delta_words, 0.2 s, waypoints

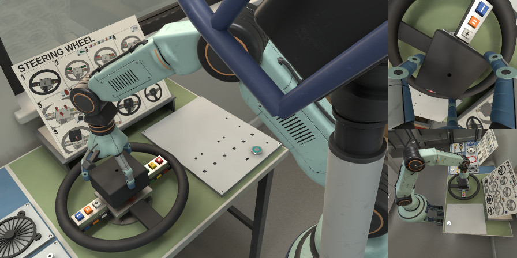R -239 696 609, 0 100 0, -69 0 72, 128, tips 0 -66 148, 65 36 148, -66 37 147. Base. Camera 823, -3 68 74, 100 5 0

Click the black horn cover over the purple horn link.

R down 3 tipaway 0 close 15t500511501i475493503m526491504 B500500500
